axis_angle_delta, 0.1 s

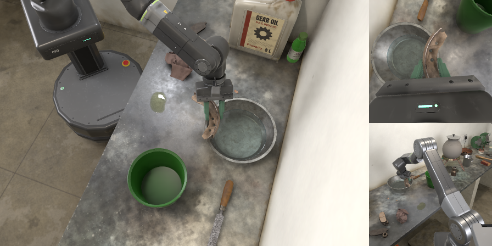R 710 342 853, 44 -17 -88, -35 -94 0, 35. Camera 1070 88 1738, -39 16 -91, 43 90 -3

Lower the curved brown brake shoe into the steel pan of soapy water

position: 2.8 4.8 -0.4; rotation: 0.04 -0.04 1.00 7.3; gripper: 2.5
